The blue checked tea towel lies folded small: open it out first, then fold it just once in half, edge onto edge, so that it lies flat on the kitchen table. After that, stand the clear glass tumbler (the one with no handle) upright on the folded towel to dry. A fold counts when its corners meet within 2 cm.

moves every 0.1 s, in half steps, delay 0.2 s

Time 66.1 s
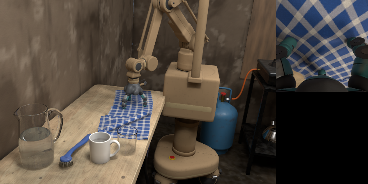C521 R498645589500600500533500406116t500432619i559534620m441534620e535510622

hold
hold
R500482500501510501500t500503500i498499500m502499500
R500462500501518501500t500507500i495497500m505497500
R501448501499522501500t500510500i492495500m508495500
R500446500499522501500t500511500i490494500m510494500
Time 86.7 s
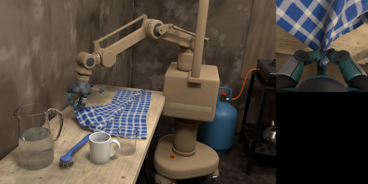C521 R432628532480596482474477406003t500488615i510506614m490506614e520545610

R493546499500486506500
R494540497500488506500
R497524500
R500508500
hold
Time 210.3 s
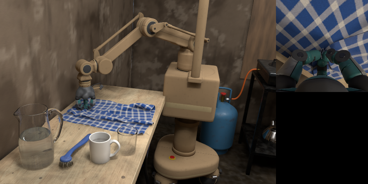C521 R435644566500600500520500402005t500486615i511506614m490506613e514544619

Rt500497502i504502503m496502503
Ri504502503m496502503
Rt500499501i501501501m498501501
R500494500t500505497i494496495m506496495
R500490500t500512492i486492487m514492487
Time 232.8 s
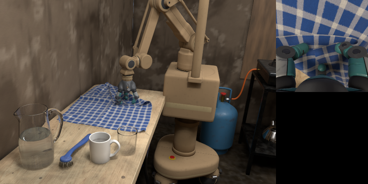C521 R488644596500600500408500538064t500458619i537521620m463521619e531510627

R500504500
R500506500
R500500500
hold
Rm500500501
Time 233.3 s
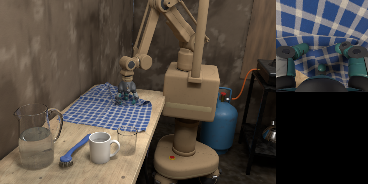C521 R488644596499600500408499538064t500458619i537521620m463521619e531511627

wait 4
Rt500504500i497498500m503498500
R497500500t500507500i494496500m506496500
R496500501t500510500i491495500m509495500
Rt500511500i489494500m511494500
R497500503t500512500i489494500m511494500
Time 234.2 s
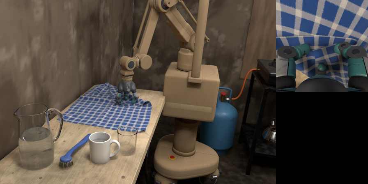C521 R488644596500600500408500538057t500462620i534520620m466520620e530511627

Rt500511500i489494500m511494500
R496502501t500507497i490494495m510494495
Rt500514492i481489487m519489487
R497502500t500517489i478487482m522487482
R497500500i483490486m517490486
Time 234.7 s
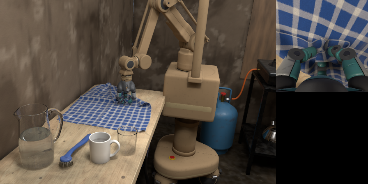C521 R487645596500600500408500538022t500478617i518510617m482510617e530511628

R497498503t500508495i490494492m510494491
R497498503t500504497i493496494m508495493
R497500503t500503499i494497496m507496495
R497500500t500502499i495497497m506497496
R497500500t500501500i496498498m505497497
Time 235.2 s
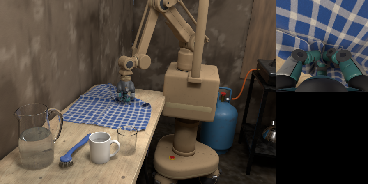C521 R486644597500600500408500538006t500486614i511507613m488507613e530511628

R496500501t500501500i497498498m504498498
Rt500500501i498499499m502499499
Rt500499501i500500501m501500500
Rt500498502i501501501m499500501
Rt500497502i502501502m498501502
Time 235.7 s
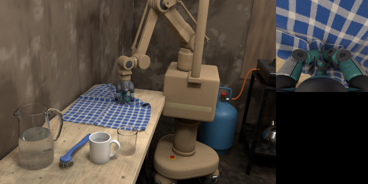C521 R485644597500600500408500538009t500484616i513507615m487507615e529511628

Rt500498501m499501501
R501496501t500505497i494496495m506497495
R501492501t500511492i487492487m513492488
R500492500t500512491i485492485m515492486
Ri487493488
R500494497t500508494m513493488
R498486493
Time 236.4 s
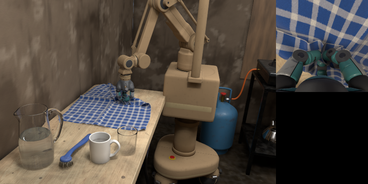C521 R485643597500600500408500538005t500487614i511506614m489507614e530510628

R498478487
R497472483
R497466480
R495464479
R495464479
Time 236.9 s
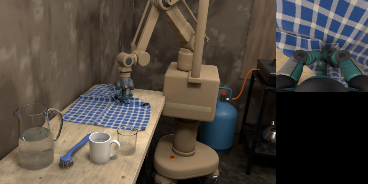C521 R484637593500600500408500538005t500487614i511506614m489507614e533507629

R497468480
R498480487
hold
hold
hold
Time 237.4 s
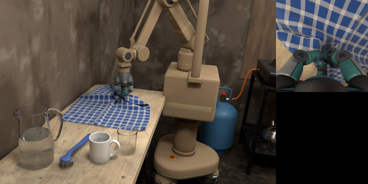C521 R484631589500600500408500538005t500487614i511506614m489507614e536504630

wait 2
R503512514
R507524527
R512532534
R510532532
R509530528
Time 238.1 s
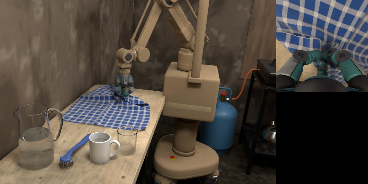C521 R485635593500600500408500538005t500487614i511506614m489507614e534505630

R505530521
R503528514
R503524508
R501516504
hold
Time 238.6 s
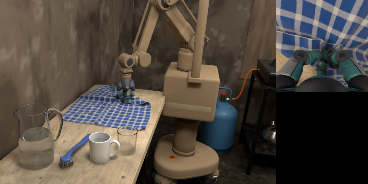C521 R486642598500600500408500538005t500487614i511506614m489507614e531509630

hold
R501504501
R503506500t500499499i496498495m505497495
R504506499t500484504i513507503m488507503
Rt500471505i523514505m477514505
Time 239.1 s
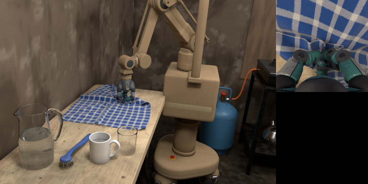C521 R487644599500600500408500538005t500487614i511507614m489507614e530510629

R503502497t500473505i524514505m476514505
R504498499t500480502i520511503m474515503
Rt500488501i513508502m479512501
R504500499t500495500i509505501m483510500
Rt500499500i507504501m487507500
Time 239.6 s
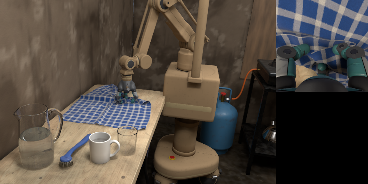C521 R488644599500600500408500538063t500457619i535520619m463521619e530510628

R504502499i502501500m494503500
Rt500505499i493496498m508496500
R504500499t500511497i484491495m518489497
Rt500517494i477487490m526485492
R504500499t500513495i483490492m520488493
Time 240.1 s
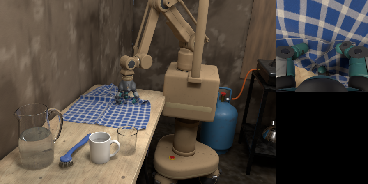C521 R488644598500600500408500538062t500460618i534519618m461523618e530510628

R504500499t500506499i492495498m509495498
Rt500500502i500500503m500500502
Rt500498503i504502505m496503504
Ri505503504m495503503
Rt500498502i504502503m496502503
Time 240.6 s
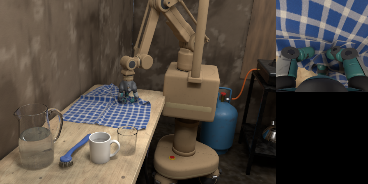C521 R489645598500600500408500538032t500471616i520511614m477513615e530510628

Ri503502502m496502502
R500498500i503502502m497502502
R500480500t500497501i504502501m496502501
R501458499t500493501i508505501m494504501
R503446500t500490501i511506501m492504501
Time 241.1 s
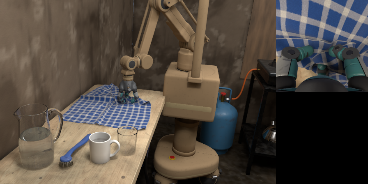C521 R489643598500600500408500538042t500468618i525515618m471516618e531509628

R501450501i510506501m493504501
R500468503
R500486500
Rt500499500
R500500500
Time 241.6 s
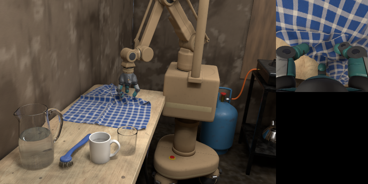C521 R489633598500600500408500538063t500458619i536521619m464521619e537502633

hold
hold
R507514498t500503500i498499500m502499500
R511528497t500506500i495497500m505497500
R510532498t500505500i492495500m508495500
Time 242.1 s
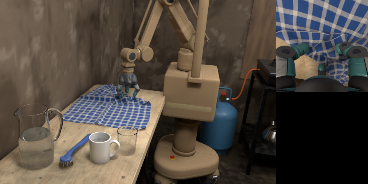C521 R490634598500600500408500538063t500458620i537521619m463521619e537503632

R506528500t500505500i496498500m504498500
R503524500t500505500i496498500m504498500
R501522499t500502499i498499499m502499499
Rt500507497i490494496m510494496
R501504501t500502500i498499500m502499500
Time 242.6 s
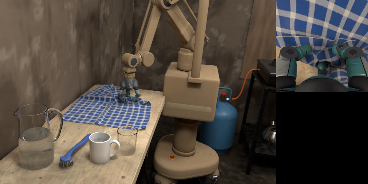C521 R491641597500600500408500538050t500465620i531518620m469518620e533507629

Rt500504499i495497498m505497498
Rt500508497i490494495m510494495
Rt500500501i500500501m500500501
Rt500501502i499500503m501500503
Rt500503503i499499504m501499504
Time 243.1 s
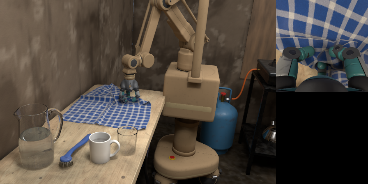C521 R491642597500600500408500538030t500473617i521512616m479512616e532508628

Rt500506501i499499502m501499502
Rt500505500i496498500m504498500
Rt500502499i497498498m503498498
Rt500508495i488493492m512493492
Rt500514491i481489485m519489485
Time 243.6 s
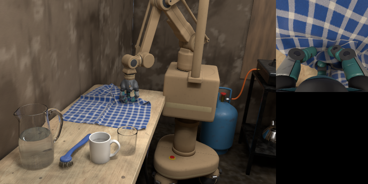C521 R491642597500600500408500538027t500476619i521512620m479512620e532508628

Rt500515490i481489484m519489484
Rt500509493i488493489m513493489
Rt500507496i490494492m510494491
Rt500506496i491495493m510494492
Rm509495492
Rt500507495i490494491m511494490
Rt500509494i488493489m513493488
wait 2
R500498500t500509493i487493488
R500496497m513492487
R499490496
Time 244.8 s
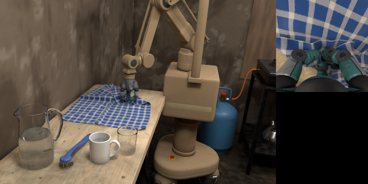C521 R491642597500600500408500538008t500484615i512507614m488507614e532508628

R497484494
R497480494
R497476492
R496474490
R496474490
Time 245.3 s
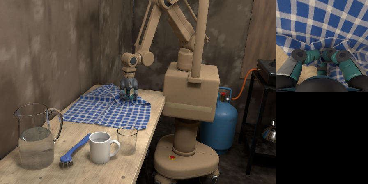C521 R490638596500600500408500538008t500484615i512507614m488507614e535506629

R494478492
R497486494
hold
hold
hold
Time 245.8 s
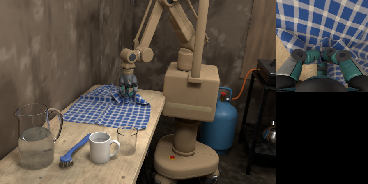C521 R489634594500600500408500538008t500484615i512507614m488507614e537503631

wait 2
R513498510500492500500
R526496519499484499500
R536494524499478499500
R536496524500478500500
R536496521500478500500
R536496518500478500500
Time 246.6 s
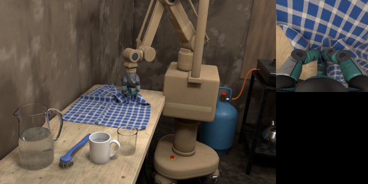C521 R494633597500600499404500529008t500484615i512507614m488507614e539501632

R537496511500478500500
R538498504500478500500
R535500495501478499500
R532500487501478499500t500509494
R525500477500478500500
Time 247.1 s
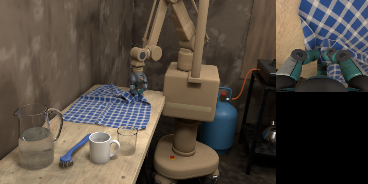C521 R503633601500600499400500510008t500485615i512507614m488507614e543498633

R516500469500478500500
R508502463500478500500
R505502460499478499500
R504502459499478499500
R504502459500478500500
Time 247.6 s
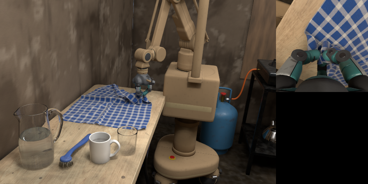C521 R509633593500600500401500487008t500485615i512507614m488507614e545499628

R502504458500478500500
R502504460500478500500
R501504462499478499500
R501504462499480499500
R499506463499482501500
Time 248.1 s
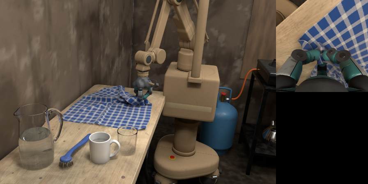C521 R510634584500600500405500470007t500485615i512507614m488507615e546501624

R498506465499482501500
R497506466500484500500
R498508467500484500500
R497508466500484500500
R497506466500484500500
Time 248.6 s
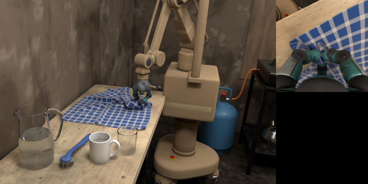C521 R509636574501600500411500454007t500485615i511507614m488507615e546504620

R497506466500484500500
R498508467499484501500
R498508467499484499500
R498506473499486499500
R500502483
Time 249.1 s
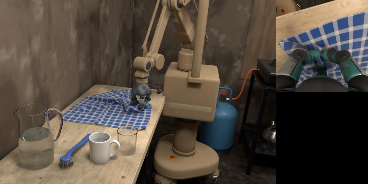C521 R508638565500600500419500442007t500485615i511506614m488507615e546508615

hold
hold
hold
hold
R506482523
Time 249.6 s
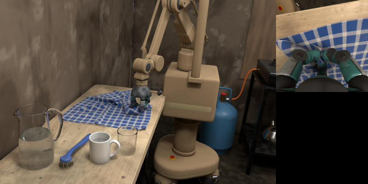C521 R508639561501600499422500437007t500485615i511506614m488507615e546510613

R509464545
R515452559
R515452559
R515452562
R517452563
R517456566
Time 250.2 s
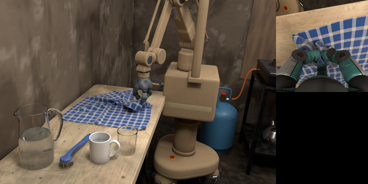C521 R511629573501600499422500437007t500485615i511506614m488507615e551498625

R517464566
R515470570
R517474572
R518474573
R518476573
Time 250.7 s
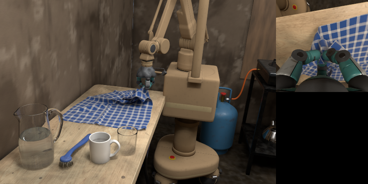C521 R515620589501600499422500437007t500485615i511506614m488507615e557490636

R514484558
R508494530
hold
hold
R501498499501498501500
